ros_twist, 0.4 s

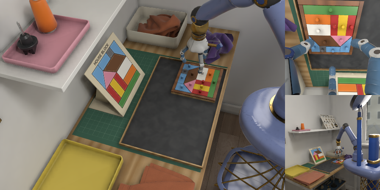R 488 -80 147, 1 0 -100, 31 95 0, 91, tips 0 -53 147, 46 27 147, -46 26 147. Base. Camera 134 822 1092, 38 -51 -77, -85 -52 -8

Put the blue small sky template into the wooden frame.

twist: {linear: {x: -0.083, y: -0.024, z: 0.056}, angular: {x: 0.01, y: 0.00, z: -0.03}}
gripper: {position: 0.091}
thumb: {thumb_x: 0.000, thumb_y: 0.000, thumb_z: 0.000}
index: {index_x: 0.000, index_y: 0.000, index_z: 0.000}
middle: {middle_x: 0.000, middle_y: 0.000, middle_z: 0.000}
cmd_vel: {linear: {x: 0.000, y: 0.000}, angular: {z: 0.000}}
